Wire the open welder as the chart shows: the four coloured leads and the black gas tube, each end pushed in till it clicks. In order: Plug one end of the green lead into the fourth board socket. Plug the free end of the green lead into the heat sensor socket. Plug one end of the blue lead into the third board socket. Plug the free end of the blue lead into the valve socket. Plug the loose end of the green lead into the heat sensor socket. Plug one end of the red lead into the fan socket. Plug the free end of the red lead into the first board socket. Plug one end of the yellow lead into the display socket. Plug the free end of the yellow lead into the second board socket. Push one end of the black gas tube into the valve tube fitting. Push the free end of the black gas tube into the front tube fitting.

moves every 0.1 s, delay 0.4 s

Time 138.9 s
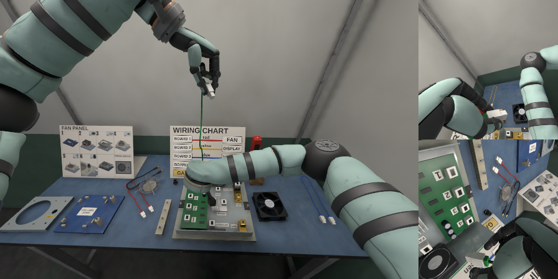C535 R495610343547561563413542524019t513517604i513561605m505537562e565551305 L501518326515596476415500448000t513469604i513451605m505463553e420516296

Rt499503501i499497501
hold
Rt500505500i500494500
Rt500506500i501493500
Rt500506500i501493500
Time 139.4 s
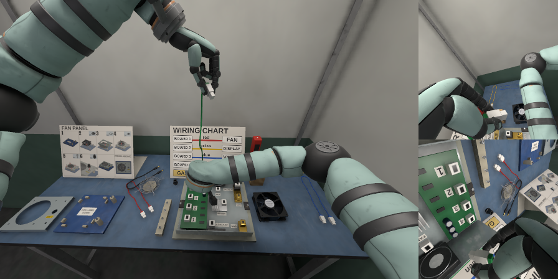C535 R496610344547561564413542524012t513522604i513557605m506536562e565552305 L501518326515596476415500448000t513469604i513451605m505463553e420516296

Rt500503500i501493500
Rt501510497i502489496m500500499
Rt503520491i504480490m500500497
Rt504528486i505474485
Ri505475486m500500497
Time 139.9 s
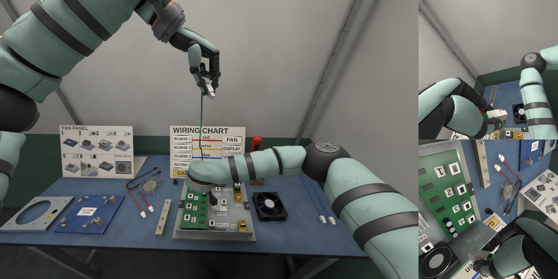C535 R496610344547561564413542524003t512528605i513550607m506536562e565552305 L501518326515596476415500448000t513469604i513451605m505463553e420516296

Rt503526488m500500497
hold
Rm500500497
hold
hold
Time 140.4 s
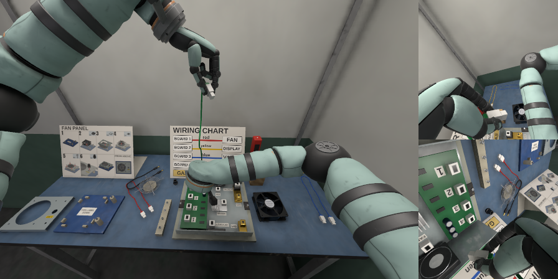C535 R496610344547561564413542524000t513530604i514548606m506537559e565552305 L501518326515596476415500448000t513469604i513451605m505463553e420516296

Rt505525488m500500498
hold
R502499499
Rm500501498
hold
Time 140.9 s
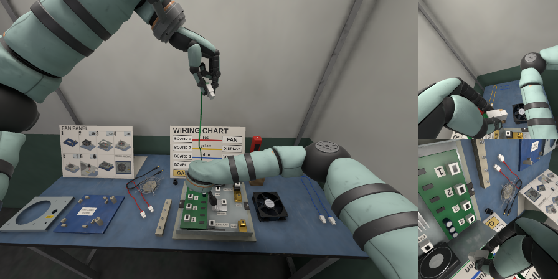C535 R496610344547561564413542524000t512530604i514548605m506537555e565552305 L501518326515596476415500448000t513469604i513451605m505463553e420516296

hold
R498502502498498504500 L495511511504502501500
R494507506496495508500 L489525522508504502500
R491512510495492511500 L486532524509504502500
R488515512495491514500 L485534522509504502500
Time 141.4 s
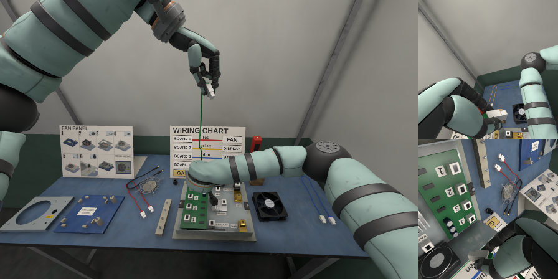C535 R496611344547561564413542524001t512529604i514548605m506538553e565552305 L501518326515596476415500448000t513469604i513451605m505463553e420516296

R487517514496492516500 L483535524509505503500
R487518514496493517500 L482536528509505503500
R486519514497495518500e502532492 L481537531509504502500
R486521515499498519500e497533491 L481539532509504502500
R484521516500501518500e491535490 L481540532509504503500
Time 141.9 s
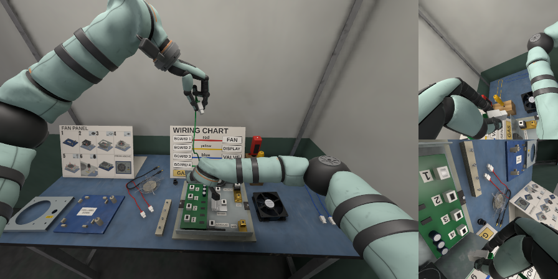C535 R489619350524575562403523509001t513530604i514547605m506538552e571565303 L492536340509599490411504455000t513469604i513451605m505463553e415529299

R485521514500503516500e486537487 L482539530510504503500
R491521508501502510500e487533487 L488535519510505502500
R497519502 L494529507510505503500
R500515499 L498521499509504503500
R501511498 L499513496509504502500
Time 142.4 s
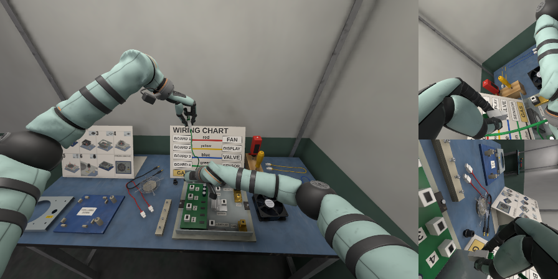C535 R480631358497581559401492507001t512530604i514547605m506538552e568583298 L481558358505600507407507464000t513469604i513451605m505463553e411545300

R502505498 L500506496
L500501498
hold
hold
hold
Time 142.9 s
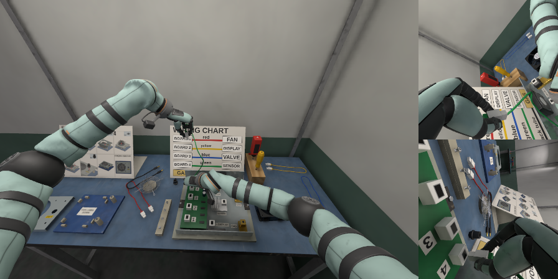C535 R479639359495580560401488508001t512530604i514547605m506538552e565590295 L479569360503598522404509472000t513469604i513451605m505463553e407554299

hold
L502498498
hold
Rt506525488
hold
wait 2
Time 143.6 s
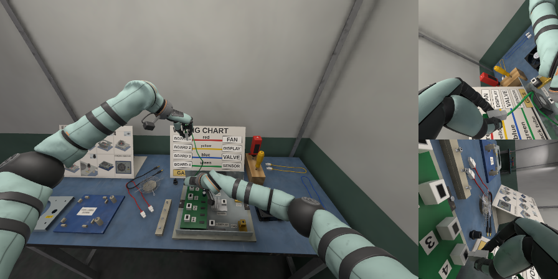C535 R479639359495580560401488508001t512530604i514547605m506538552e565590295 L479569360502598521404509472000t513469604i513451605m505463553e407554299

R499500499
R498501500
R499501499500499500500
Rt501525489
hold
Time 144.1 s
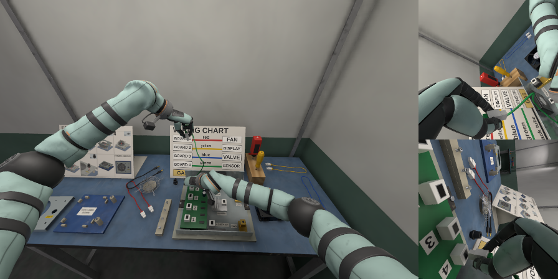C535 R479639359495580560401488508001t516529604i514547605m506538552e565590295 L479569360502598521404509472000t513469604i513451605m505463553e407554299

hold
R501498498502498499500
R501498498503496498500
R501498499504495497500
R501497499505494497500
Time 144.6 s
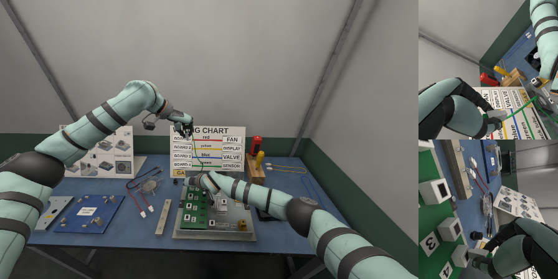C535 R478640359495580560401488507001t516529604i514547605m506538552e564590295 L479569360502598521404509472000t513469604i513451605m505463553e407554299

R501497498505493497500t500525488
R502498498505492497500
R502498498504494498500
R501497499503496498500
hold
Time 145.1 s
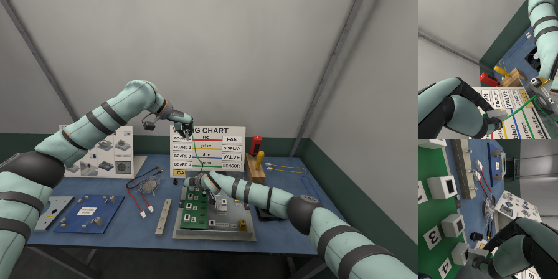C535 R479639360493576565400493497001t516529604i514547605m506538552e565588296 L479569360502598521404509472000t513469604i513451605m505463553e407554299

R500498498500499500500
hold
hold
hold
hold
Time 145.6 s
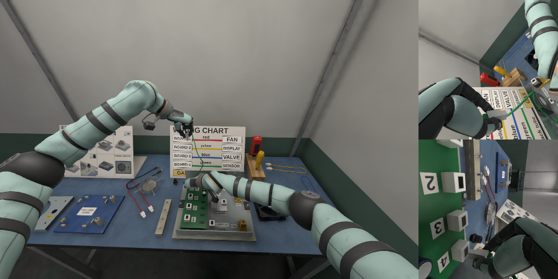C535 R479639360490573568401497488001t515529604i514547605m506538552e566586297 L479569360502598521404508472000t513469604i513451605m505463553e407554299

Rt500525488
hold
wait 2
R501499498497500499500
R501499497494501498500
R500499498495501498500
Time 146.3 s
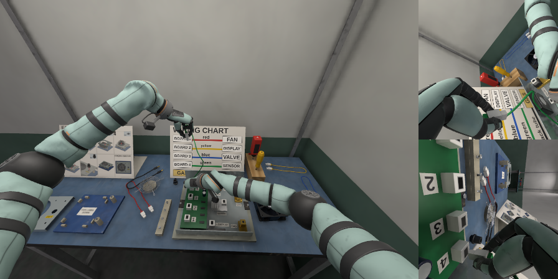C535 R479639360489573568401497488001t514529604i514548605m506538552e566586297 L479569360502598521404509472000t513469604i513451605m505463553e407554299

R501501498 Lt503473487
R501500498e498497501
R501500499e498497501
R501501499
R500502498
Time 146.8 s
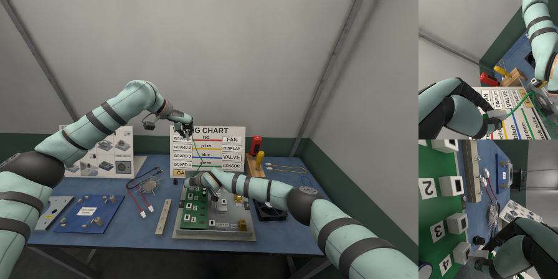C535 R479640359492577563401498489000t512530604i514547605m506538552e564583298 L479569360502598521404509472000t513469604i513451605m505463553e408554299

R500502498
R501503498
Rt508524489
hold
hold
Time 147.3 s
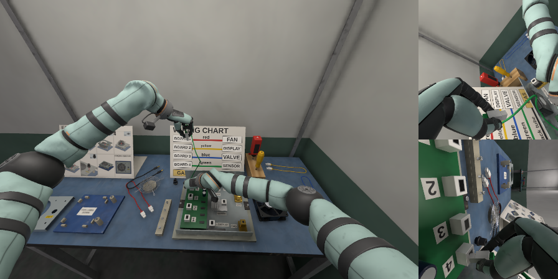C535 R478641359492577563401498489000t509530603i514548605m506538552e563583298 L479569360502598521404509472000t513469604i513451605m505463553e407554299

Rt511523490
hold
R503498499
R503495499
R502494499
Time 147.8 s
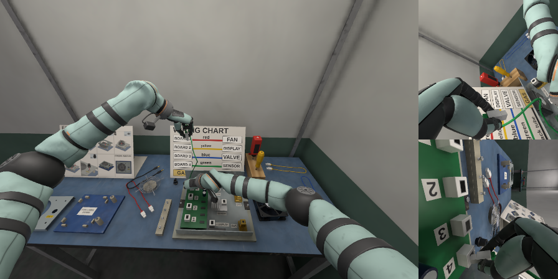C535 R478642359492577563401498489000t508531603i514548605m506538552e563584298 L479569361503598521404509472000t513469604i513451605m505463553e408554299

R501493499
R501494498
hold
hold
hold
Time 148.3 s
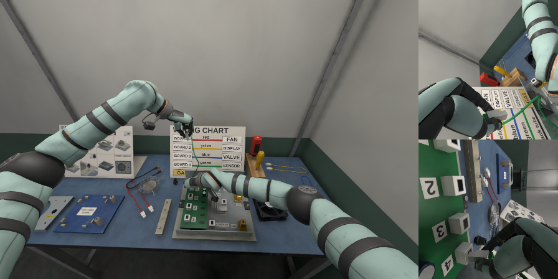C535 R479640359492577563401498489001t513529604i514548605m506538552e564583298 L479569360502598521404508472000t513469604i513451605m505463553e407554299

hold
hold
R499499499499500499500
R499500499498501498500t501525489
R500501499
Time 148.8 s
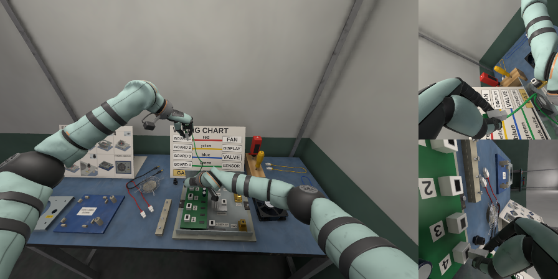C535 R479639359492577563401498489001t517529604i514547605m506538552e564582299 L479569360502598521404509472000t513469604i513451605m505463553e407554299

R500501499
R501501498
R501502498t500525489
R501503498
R501504498 L501499499
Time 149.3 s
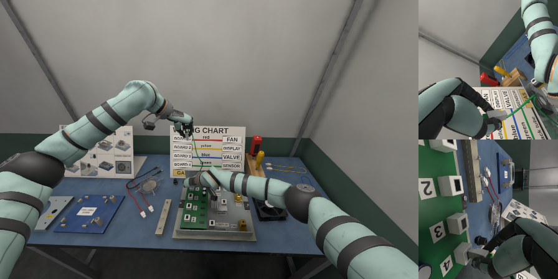C535 R478640360494579562400500490001t517529604i514547605m506538552e562582299 L479569360502598521404509472000t513469604i513451605m505463553e408554299

hold
hold
R501502499
R501499499
R501498499
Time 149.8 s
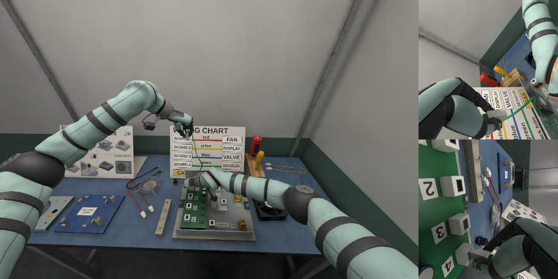C535 R478641360494578562400500490001t515529604i513547605m506538552e562583299 L479569361502598521404508472000t513469604i513451605m505463553e407554299

R501497499
R501496499
R500495499
Rt501525488
R500499498
hold
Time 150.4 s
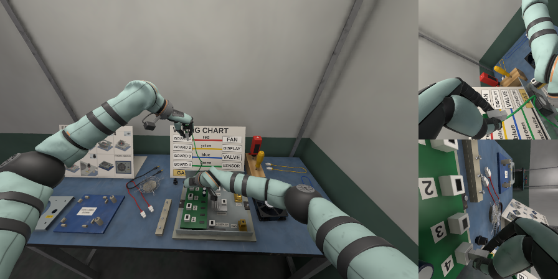C535 R478640360494579561400500490001t515529604i514547605m506538552e562582299 L479569360502598521404508472000t513469604i513451605m505463553e408554299

R501500498
R501501498
R501502498
R500502498
R501503498
